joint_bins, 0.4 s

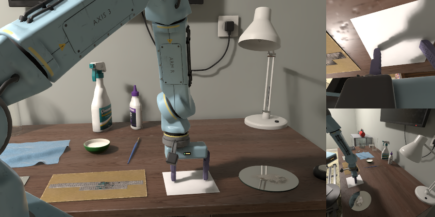R joints 12 52 14 110 -35 26 -25, 540 -8 18, -1 1 -100, 68 -73 -2, 72. Torso joints 498. Camera -99 -473 399, 76 60 -24, 62 -79 -2

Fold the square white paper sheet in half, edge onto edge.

127 133 126 126 128 124 130 255 128
